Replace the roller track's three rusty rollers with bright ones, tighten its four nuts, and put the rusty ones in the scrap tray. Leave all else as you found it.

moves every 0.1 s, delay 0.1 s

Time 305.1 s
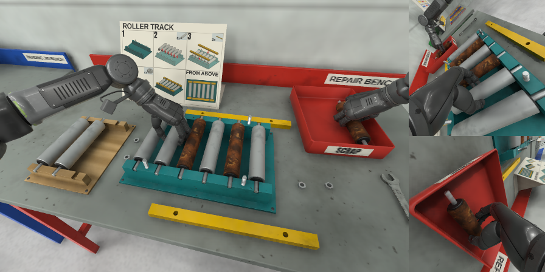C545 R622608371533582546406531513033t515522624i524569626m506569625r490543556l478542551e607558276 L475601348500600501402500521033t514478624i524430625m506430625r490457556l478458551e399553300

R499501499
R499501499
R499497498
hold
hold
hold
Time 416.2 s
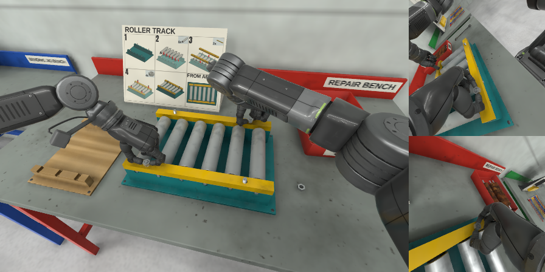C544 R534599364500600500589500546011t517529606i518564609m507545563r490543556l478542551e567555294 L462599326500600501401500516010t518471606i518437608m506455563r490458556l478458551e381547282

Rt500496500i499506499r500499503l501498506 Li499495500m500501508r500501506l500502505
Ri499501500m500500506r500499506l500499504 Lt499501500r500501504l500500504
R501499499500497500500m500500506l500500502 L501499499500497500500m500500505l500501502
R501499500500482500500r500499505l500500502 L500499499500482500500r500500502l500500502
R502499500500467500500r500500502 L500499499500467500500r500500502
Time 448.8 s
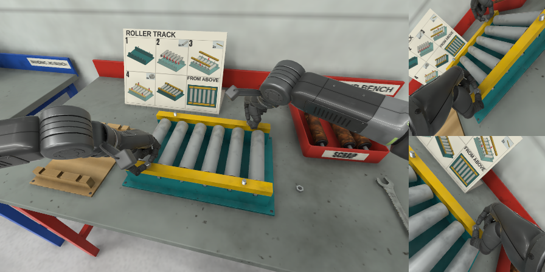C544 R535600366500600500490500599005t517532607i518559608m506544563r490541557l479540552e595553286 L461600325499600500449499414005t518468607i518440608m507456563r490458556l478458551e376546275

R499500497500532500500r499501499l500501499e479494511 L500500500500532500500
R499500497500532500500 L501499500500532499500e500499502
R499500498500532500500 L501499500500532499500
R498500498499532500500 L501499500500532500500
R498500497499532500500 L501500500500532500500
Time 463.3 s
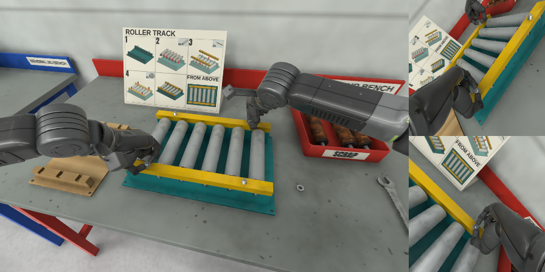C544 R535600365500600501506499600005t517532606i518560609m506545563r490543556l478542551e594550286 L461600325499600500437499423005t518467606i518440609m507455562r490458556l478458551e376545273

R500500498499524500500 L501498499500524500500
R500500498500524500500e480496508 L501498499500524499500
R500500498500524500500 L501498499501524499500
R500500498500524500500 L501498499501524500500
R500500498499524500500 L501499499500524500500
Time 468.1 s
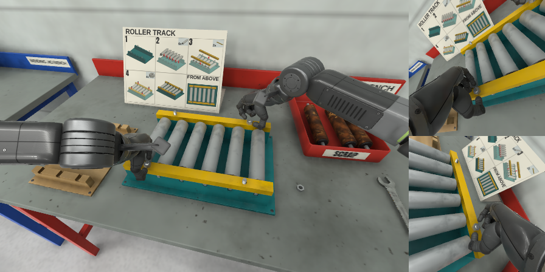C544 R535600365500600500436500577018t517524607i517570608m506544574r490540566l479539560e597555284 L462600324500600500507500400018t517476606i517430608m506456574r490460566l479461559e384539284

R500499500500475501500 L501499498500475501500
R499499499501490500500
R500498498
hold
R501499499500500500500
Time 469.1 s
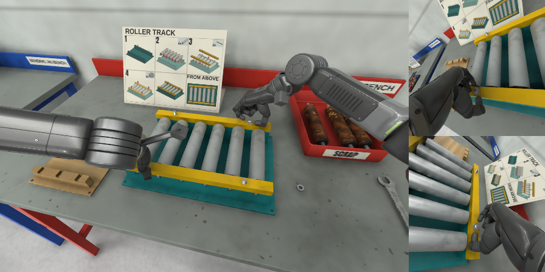C544 R535600365500600500416500554018t517524607i517570608m506544574r490540566l479539560e593559286 L462600323500600500535500406018t517476606i517430608m506456574r490460566l479461559e394536294

R501499498i501495500 L500499499
Rt500503500i501495500 Li500505500
Ri501495500 Li500505500
Rt499502500i500495500 Lt500499500i500505500
Rt500503500i500500499 Lt500497500i501505500
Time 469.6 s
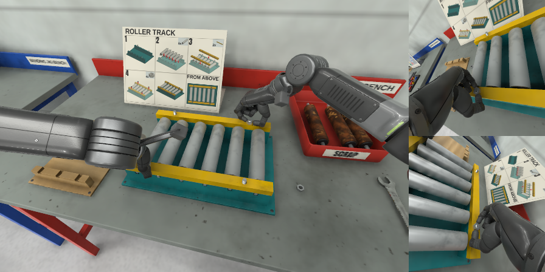C544 R535600365500600500416500554008t517530607i518562608m506544574r490540566l479539560e593559286 L461600324500600500535500406009t518471606i518438608m506456574r490460566l479461559e394536294

Rt500503499 Lt500496500i500501500
Rt500504499 Lt500496500i500499500
Rt500499499i500498499 Lt500500499i500503498
Rt500501499i500495499m500500498r500501499l500501499 Lt500498498i501506497m500500498r500500498l500500498
Rt501503498i501493497m500500497r500500497l501500497 Lt501496497i502508496m500500497r500500497
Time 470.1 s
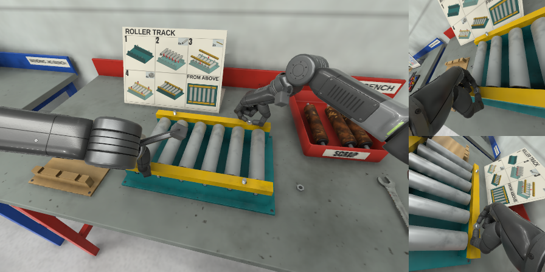C544 R535600365500600500416500554006t517532606i518563608m506544574r490540566l479539560e593559286 L461600324500600500535500406006t518468606i518439608m506456574r490460566l479461559e393536294

R501499499500501500500t501505498m500500497l501501497 L501499499500501500500i501507497m500500497l501500497
R502499498500507500500i501493497m500500497r500500497 L501498499500507500500t500495498m500500497r500500497e495498494
R502499498500514500500m500500497r500500497l501500498 L501498499500514500500i501507497m500500497r500500497l501499498
R502499498500518500500m500500497l500500498e510492495 L501499499500517500500m500500497r500500497l500500498
R502499498500518500500m500500497r500500497l500500498 L501499499500518500500t500495497m500500497r500500497l500500498
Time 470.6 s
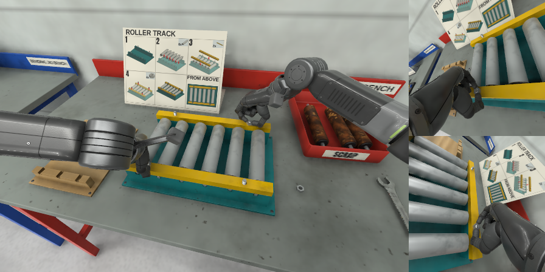C544 R535601365500600500424500565005t517533606i518561608m507544569r490540561l479540556e595559285 L461600324500600499523499403005t518468606i518440608m506456569r490460561l479460555e391536291

R502499498500518500500m500500497l500500498 L501499500500518500500
R502499498500518500500m500500497r500501497l500501498 L501498500501518500500m500500497r500499497l500499498
R502499498500519500500 L501499500501518500500
R502499498500518500500m500501498r500501498l500501498 L501499500500518500500
R502499498500514500500 L501499499500514500500m500499498r499499499l500499499
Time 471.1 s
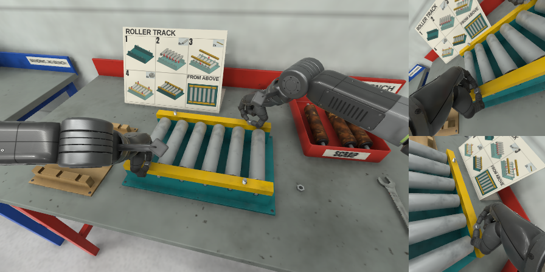C544 R535600365500600500449500586005t516533606i518562608m507544565r490541558l479541552e598554284 L461600324499600500491500400006t519468607i518439608m506456564r491459557l479459552e383540284

R502499498500509500500 L501499499500509500500
R502499498501507500500t502505498m500500499r500501499l500501499e500494500 L502499499500506499500
R502499498500507500500 L502499499500506500500t497494497r500499499l500500499
R502499498500506500500 L501499499500506500500
R502499498500506500500r499502499 L501499499500506500500
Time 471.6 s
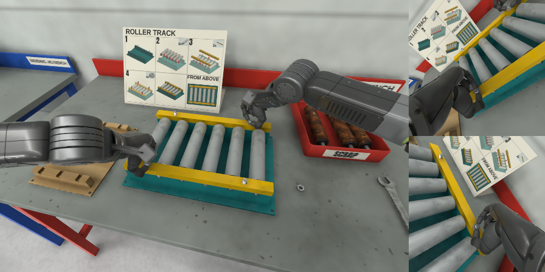C544 R536600365500600500463500593006t516533606i518562608m507545563r490542556l478542551e598552284 L461600324499600499475499403007t519469607i518439608m506455563r490458556l478458551e380542280

R501499498500506500500 L501499499501506500500
R501500498500506500500 L501499499501506500500
R500500498500506500500 L500499499500506500500
R500500498500506500500 L500499499500506500500
R500500498500506500500 L500499499500506500500
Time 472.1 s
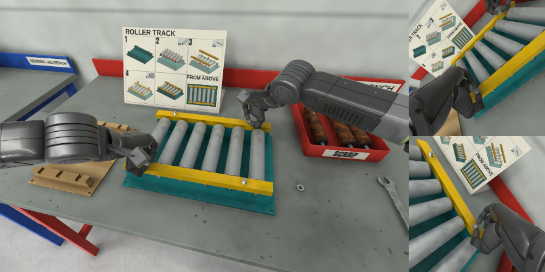C544 R536600365499600500473499596006t517533606i518561608m507545563r490543555l478542551e598551284 L461600325499600500465500406007t519469607i518439608m506455563r490457556l478459551e378543277

R500500498500507500500 L500499499500507500500e497500495
R500500498500511500500 L500499500500511500500
R500500497500515499500 L500499500500515500500
R499500497500517499500 L499499500500517500500t498495497r500499500
R499500497500518500500 L500499500500518500500t498494497
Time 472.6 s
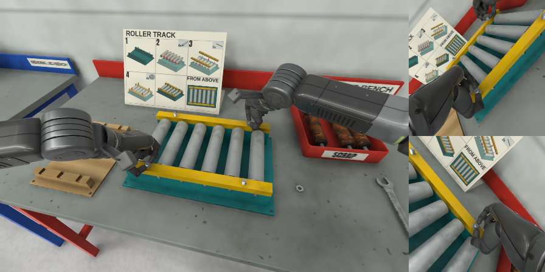C544 R536601365500600501492499600005t516533606i518561608m507545563r490543555l478542551e596550285 L461601326499600500448499415006t518468606i518439609m506455563r490457556l478459551e377545275

R499500497500518500500 L501499499500518500500
R500500498500518500500 L501499499500518499500t500495498
R500500498500518500500e487495507 L501499499500518499500
R500500498500519500500e492496503 L501499499500518500500e500498500
R500500498500519500500 L501500499501519500500
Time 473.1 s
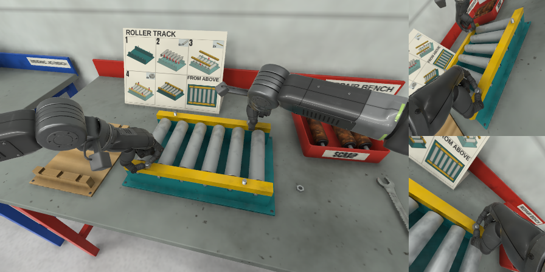C544 R536600365500600501524499597005t516533606i518561608m507545563r490543555l478542551e591548287 L461600326500600500423500436005t518467606i518440608m506455563r490457556l478459551e375546272

R500500498499518500500 L502500498501519500500
R500500498499518500500 L502500498500518500500
R500500498500518500500 L502500498500517500500
R499500498500514499500 L502500498500514500500
R499500498500509499500t504505498 L501500498500509500500
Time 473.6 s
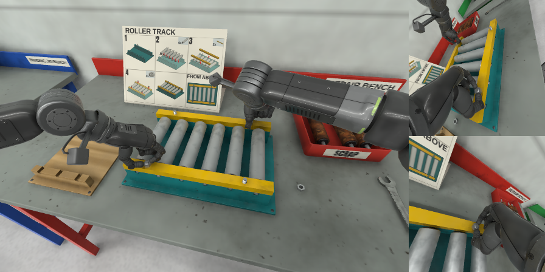C544 R536600364499600500552500586005t515533606i518561608m507545563r490543555l478542551e584547290 L461599326500600500408500461006t519468606i518440608m506455563r490457556l478459551e376544273

R499500498500506500500 L501500499500507501500
R499500499500506500500 L501500499500506501500
R499500499500506500500e491498502 L501500499500506500500
R498500499500506500500 L501500498500506500500
R498500500500506500500 L501500498500507500500
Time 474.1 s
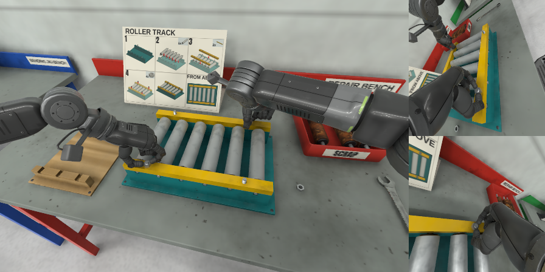C544 R536600364500600500564500577005t516533606i518561608m507545563r490543555l478542551e580548291 L462600326500600501403500474006t519468607i518439609m506455563r490457556l478459551e377545275

R498500500500506500500 L501500498500507501500
R498500500500506500500 L501500499500506501500
R498500500500506500500 L501500499500506500500
R499500500500506500500 L501500499500506500500
R498500500500506501500 L501501499500506500500
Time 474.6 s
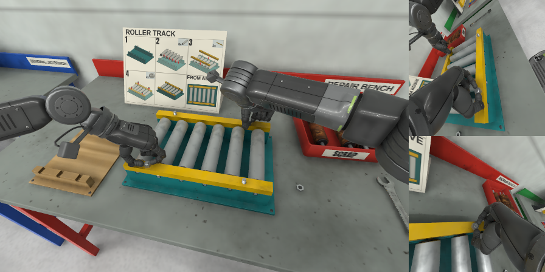C544 R536600364501600500572499570005t515533606i518560607m507545563r490543555l478542551e577548292 L462600327500600501401500485006t519468607i518439609m506455563r490457556l478459551e378545277

R498500500500506501500 L501501499500506500500
R498500500500505500500 L501501499500506501500
R498500501500506500500 L500501498500507501500
R498500501500506500500t506505498i501495498 L500501498500507500500t498495497i502508496
R498500500500506500500 L500501498499506500500
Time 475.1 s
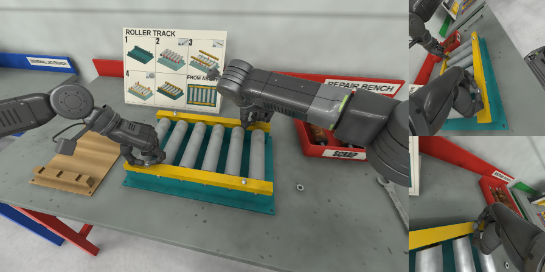C544 R536600364500600500578500563005t515533606i518560607m507545563r490543555l478542551e574548293 L462600327500600501400500495006t518468607i518439608m506455563r490457556l478459551e379545279

R498500501500506500500 L501501498500506501500
R499500501500506500500 L501501499500506501500
R499500501500506500500 L500501499500506500500
R499500501500506501500 L500501499500506500500
R499500501500506501500 L500501499500506501500
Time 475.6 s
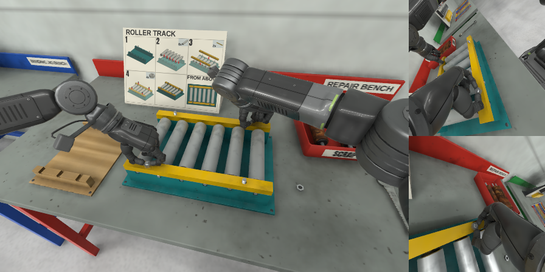C544 R536600364501600500585499553004t515533606i518560607m507545563r490543555l478542551e571549294 L462600327501600501400501507006t517468606i519439608m506455563r490457556l478459551e380545281

R499500502500506500500 L500501499500506501500
R499500502500506500500 L500501499500506500500
hold
R500499500500499500500 L501499500500499500500
hold
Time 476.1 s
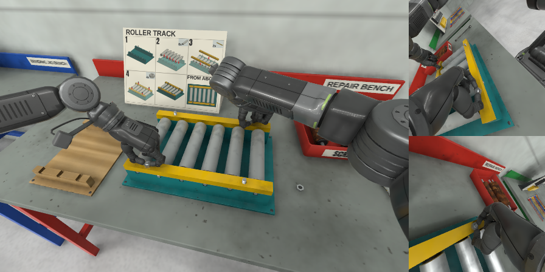C544 R536600364500600500589500546004t515533606i518559607m507545563r490543555l478542551e568549295 L462600327501600501401501516005t517468606i519439608m506455563r490457556l478459551e382545283

hold
hold
hold
R501499499
hold
hold
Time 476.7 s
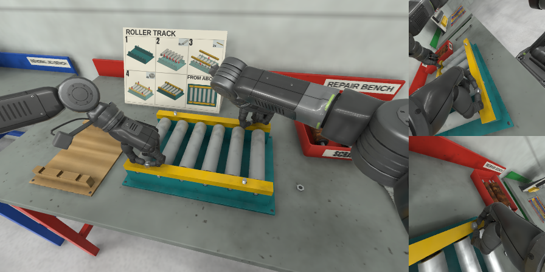C544 R536600363500600500588500547004t517533606i518559607m507545563r490543555l478542551e569549294 L462600327501600501401501514005t517468606i519440608m506455563r490457556l478459551e381545283

hold
Ri500497499
Rt502502499i500498499 Lt500498499i500504498
R500499501t500499500i501500500 Lt500501500i500499500
Ri500501500
Rt501498500i500502500 Lt500502500i500498500
Rt501497501i499503500 Lt500503500i500497500
Rt500496502i499503500 L500499498t500504500i500496500
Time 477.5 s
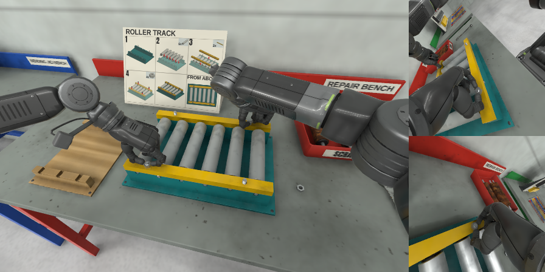C544 R536600363500600500588500547007t517532606i518561607m507545563r490543555l478542551e569549294 L462600327501600501401501514008t517469606i519438608m506455563r490457556l478459551e382545282

Rt500491500i499508500m500499505r500499502l500499501 Lt499506500i499493500m500501505r500500503l501502502
Rt500494499m500499506r500498506l501498505 Lm500501506r500502506l501502505
Rt500497499m500500506r500498504l500498504 Li499497499m500500506r500501504l500501504
Rm500500506r500499506l501499506 L501499499i499499499m500500506r500502505l500501503
R501496499m500500505r500499505 L501496499m500500505r500501504l500500502
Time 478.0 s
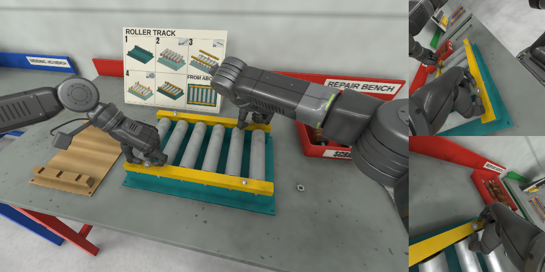C544 R536600363500600500588500547018t517524606i517569607m507544569r490541560l478540554e569549294 L462600326501600501401501514018t517476606i518431608m506456569r490458561l479461555e381545282

R500492500r500499505l501499504 L501491499r500502503
R500486500r500500502l500500502 L501485499m500500502r500500502l500500502
R500482499m500500501r500500501l500500501 L501481500r500500502
R500484498 L501485500l500500502
L501492499
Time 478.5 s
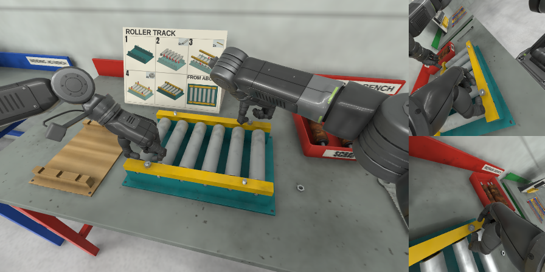C544 R536595364500600500588500547018t517524606i517569607m507544574r490540566l479539560e569547294 L462595326501600501401501514018t517476606i517430607m506456574r490460565l478461558e381544282

R501498499 Ll501500501
hold
Re500505503 Le500508502
R503498496500497500500t500501500 L498498502500497500500t500499500i500501500
R506496491500491500500 L494496508500490500500
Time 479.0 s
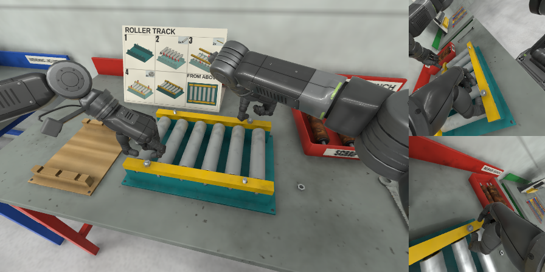C545 R535592363500600500588500548018t517524606i517569607m507544574r490540566l479539560e569544293 L462591326501600501401501514018t517476606i517430607m506456574r490460566l479461559e381542281

R508491487501487500500t500502500i500499500 L492492512500485500500i500501500
R508494485500485500500t500504499i500496499m500500498r500500498l500500498 L491494511500484500500t501496499i501504499m500500498r500500498l500500499
R508494486500485500500t500501500i500499500m499500500r501500500l500499500 L491494512500484500500t500499500i500501500m500500499r500500499l500500501
R508494487500485500500t500503499i500497499m500500499r500500499l500500499 L490494514500484500500t500497499i500503499m500500499r500500499l500500499
R509496485500484501500t500499501i500501501m500500501r500500501l500500501 L490496514500484501500t500501501i499499501m500500501r500500501l500500501
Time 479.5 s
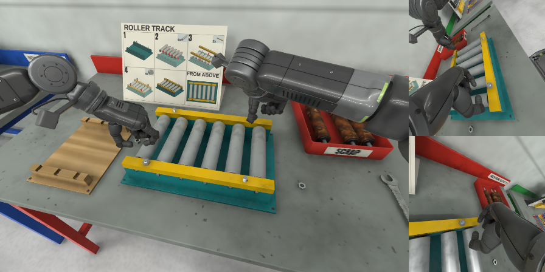C545 R539589357501600500576499565014t517527606i517567607m506544573r490540565l479539559e582544290 L458589331501600500400501491013t517473606i518433607m506456573r490460565l479461559e379544278

R512499482499484501500 L491498514500483501500i500499501
R515501479499484500500e533499485 L492500515501482500500
R515501478500483500500t500499500 L492501515501482500500e498499496
R515501478500483500500 L492501515500483500500
R515499478500483501500 L492499515500483500500
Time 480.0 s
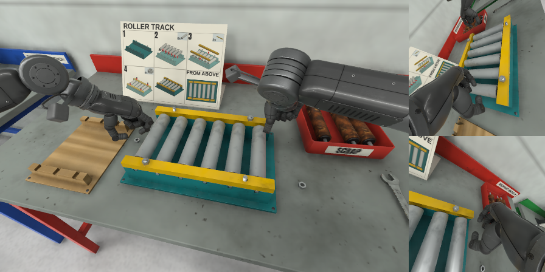C545 R545589347500600500551499586015t517526607i517568608m506544574r490540566l478539559e598543282 L452589340500600500409500457015t517474607i517432608m506456574r490460566l479461560e377545275

R515503478499484500500 L492503514500482500500
R514501479500484500500 L492500515501482500500
R513501478500483500500 L492499515500483500500
R514500478500483501500 L493500515500483501500
R514500478499483501500 L493500515500482501500
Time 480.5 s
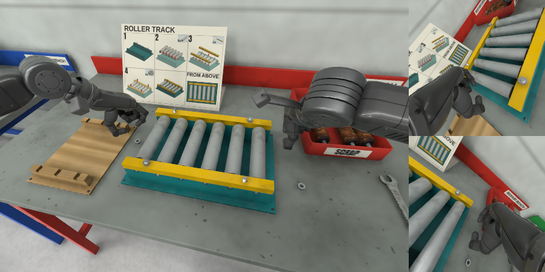C545 R552591336500600501522499597015t517526606i517568608m506544574r490540566l478539560e614545271 L447590348501600500427500431015t517474607i517432608m506456574r490460566l479461560e377544275

R514501478499483500500 L493500515501482500500
R514501478500484500500 L492500515501482500500
R514501479500484500500 L491501515500483500500
R514501479500483501500 L492501515500483500500
R513501478500483501500 L492501516500482501500
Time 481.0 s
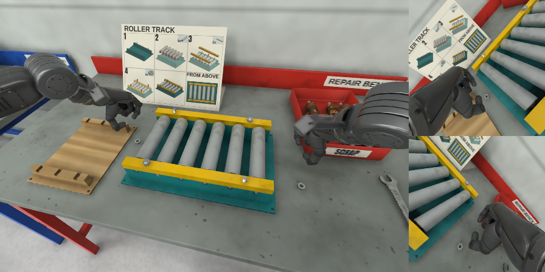C545 R559591326500600500496500600015t517526606i517568608m506544574r490540566l478539560e626548256 L443591356501600500450500413015t517474607i517432608m506456574r490460566l479461560e378543277

R511507481500486500500 L494507512500485501500
R507516487500491500500 L497517507500489500500
R503523491499493500500e503508493 L499525504500491500500e504497505
R502525493499494500500 L499527503501492501500
R502523495500496500500 L500523502501495501500
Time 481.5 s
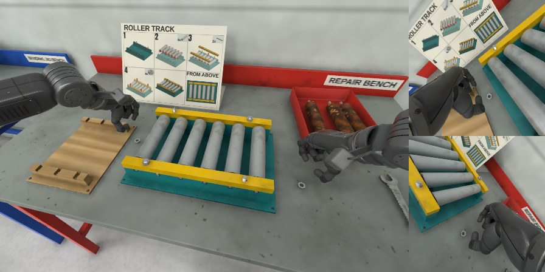C545 R563598317500600500472500596015t517526606i517568608m506544574r490540566l478539560e632551245 L441598361500600499474499403015t517474607i517432608m506456574r490460566l479461560e381542280

R501520497 L501521500
R500519498 L501520498500499500500
R500518499 L501518498
R500518499 L501518498
R501519499 L500519499
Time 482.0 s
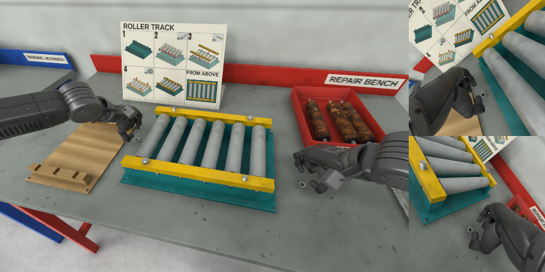C545 R563608316500600500470500595015t517526606i517568608m506544574r490540566l478539560e633555243 L441608361500600500478500402015t517474607i517432608m506456574r490460566l479461560e382544282

R501514499 L500514499
hold
R500500499
L500499499
hold
L500499499
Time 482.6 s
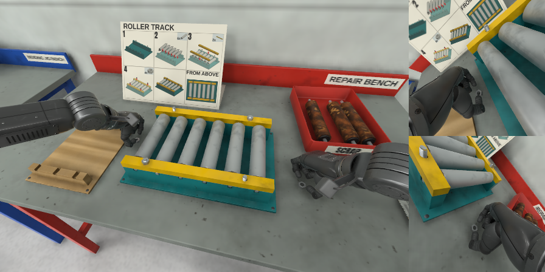C545 R564614316500600500470500595015t517526606i517568608m506544574r490540566l478539560e633558243 L441614361500600500478500402015t517474607i517432608m506456574r490460566l479461560e382546283

Le501496501
hold
hold
hold
hold
hold
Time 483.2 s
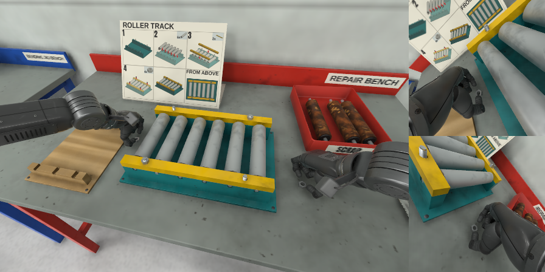C545 R563613316500600500470500595015t517526606i517568608m506544574r490540566l478539560e633558243 L441614361500600500478500402015t517474607i517432608m506456574r490460566l479461560e382544283

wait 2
R500502499500502500500 L498500498
R500503498500503500500 L497502497500499500500
R500504498 L498504497
R500504498500501500500 L499504498
R500505499 L499504499
